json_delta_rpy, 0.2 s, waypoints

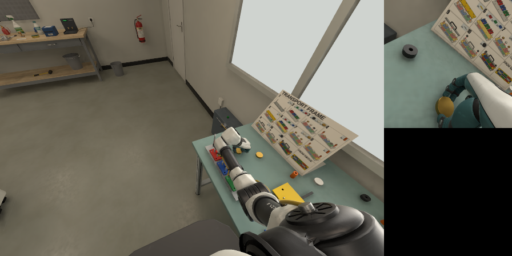R 449 -493 834, 0 -1 -100, 0 -100 1, 32, tips 16 25 123, 24 72 125, 6 72 124, -10 40 63, -21 40 57. Base. Head -22 45. Camera 67 -35 1558, 65 -26 -71, -37 -93 0

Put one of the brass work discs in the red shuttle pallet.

{"arm": {"position": {"x": 0.6, "y": 1.2, "z": 14.6}, "grip": 0.18, "thumb": {"thumb_x": 2.0, "thumb_y": 27.8, "thumb_z": -9.0}, "index": {"index_x": -2.2, "index_y": -15.9, "index_z": -4.0}, "middle": {"middle_x": -0.2, "middle_y": -15.3, "middle_z": -4.9}, "ring": {"ring_x": 0.0, "ring_y": 0.0, "ring_z": -2.2}, "little": {"little_x": 1.0, "little_y": 1.0, "little_z": -1.9}}, "base": {"forward": 0.1, "left": 0.0, "turn_left": 0.0}}
